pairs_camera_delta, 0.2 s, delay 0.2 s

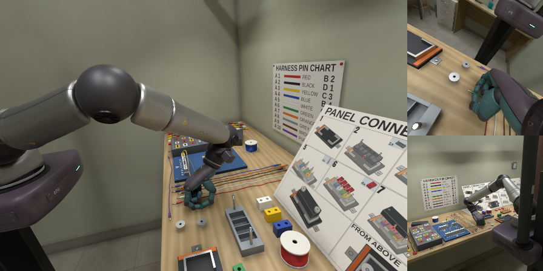R -7 226 578, 16 98 13, -97 18 -14, 0, tips 18 37 104, 19 54 106, 6 43 71, -10 41 63, -21 39 58. Base. Camera 405, -12 -93 -35

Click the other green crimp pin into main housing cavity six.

position x=-1 y=-3 z=-1 rotation rx=+0.0 ry=+0.0 rz=+0.1 thumb thumb_x=+0 thumb_y=+6 thumb_z=-1 index index_x=+0 index_y=-5 index_z=-1 middle middle_x=+0 middle_y=+0 middle_z=-2 ring ring_x=+0 ring_y=+0 ring_z=-2 little little_x=+0 little_y=+1 little_z=-1 | base forward=+0 left=+0 turn_left=+0.0
